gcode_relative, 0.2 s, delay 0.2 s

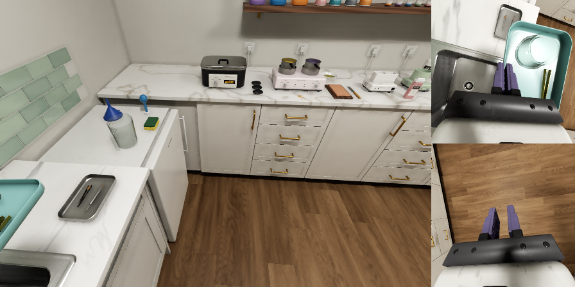R 360 -794 125, -6 -59 -81, -100 10 0, 19. L 432 464 329, 63 -1 -78, -2 -100 -1, 3. Base. Camera 245 -5 646, 76 -4 -65, -6 -100 0

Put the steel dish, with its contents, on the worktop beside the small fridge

T2 G91 G1 X0.0 Y0.0 Z0.0 A0.0 B0.0 C0.0 S0.0
M100 (base) 0.0 1.6 -4.5
